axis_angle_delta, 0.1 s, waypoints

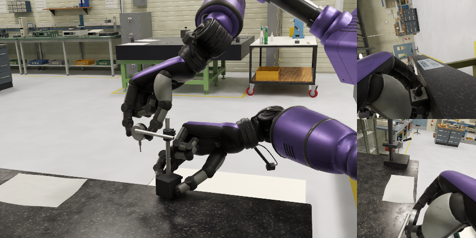R 836 -479 179, 40 21 -89, 52 -85 3, 22, tips 26 49 217, 27 116 219, 12 79 109, -18 75 98, -39 73 89. L 780 -397 33, 86 19 -48, -27 96 -12, 45, tips 27 -48 216, 41 -118 219, 11 -119 218, -18 -75 98, -39 -74 89. Camera 1191 498 518, -42 -86 -29, -89 45 -4

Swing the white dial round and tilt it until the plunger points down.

right position: -0.1 -0.2 0.0; rotation: -0.52 0.31 -0.80 2.4; gripper: 0.7; thumb: 0.4 2.6 -0.7; index: 0.4 -2.6 -0.8; middle: 0.0 -0.1 0.1; ring: 0.0 0.0 0.0; little: 0.1 0.0 0.0
left position: 0.1 0.2 0.0; rotation: 0.22 0.33 0.92 0.6; gripper: 3.1; thumb: 0.4 -2.2 -0.6; index: -0.1 1.2 -0.3; middle: -0.1 1.1 -0.4; ring: 0.0 -0.1 0.0; little: 0.1 0.1 0.0
